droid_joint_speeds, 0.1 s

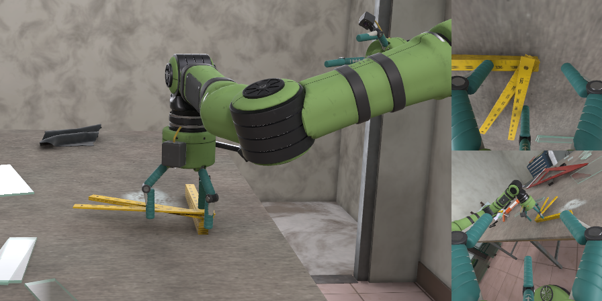R joints 14 39 1 120 -70 63 -40, 442 -113 250, 27 96 -7, 96 -28 -8, 102. L joints 57 49 -57 92 -111 96 -71, 501 284 22, 0 -1 -100, -96 28 -1, 102. Torso joints 755. Camera -224 1176 381, 58 -79 -21, -80 -60 4

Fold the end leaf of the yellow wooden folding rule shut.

[0.00, 0.00, 0.00, 0.01, 0.00, 0.00, 0.00, 0.00, 0.13, -0.11, -0.08, -0.30, 0.05, -0.02, -0.82, 0.00, 0.000]
